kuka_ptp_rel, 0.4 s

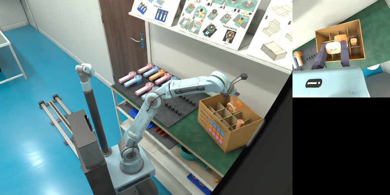R joints 9 24 -47 52 28 88 114, 598 -265 353, 77 -1 -64, -7 -100 -6, 35. Torso joints 278. Base. Camera -178 -881 1085, 32 71 -63, 89 -46 -7

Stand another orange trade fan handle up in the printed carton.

PTP_REL {A1 -5.28, A2 -1.22, A3 0.23, A4 13.63, A5 1.38, A6 -10.95, A7 -1.75}
GRIP(0.0)
